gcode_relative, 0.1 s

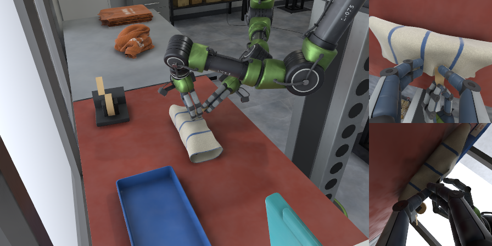R 375 -52 72, 87 25 -42, 13 71 69, 0, tips 0 -6 146, 12 1 147, -12 3 148. L 439 -29 79, -21 20 -96, -2 -98 -20, 29, tips 0 24 145, 12 -23 146, -12 -23 146. Base. Camera 752 764 635, -27 -77 -57, -93 36 -4

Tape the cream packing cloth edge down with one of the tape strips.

T1 G91 G1 X-0.4 Y-0.1 Z0.2 A0.0 B0.0 C0.0 S0.2
T2 G91 G1 X-0.1 Y-2.1 Z0.1 A0.0 B0.0 C0.0 S30.0
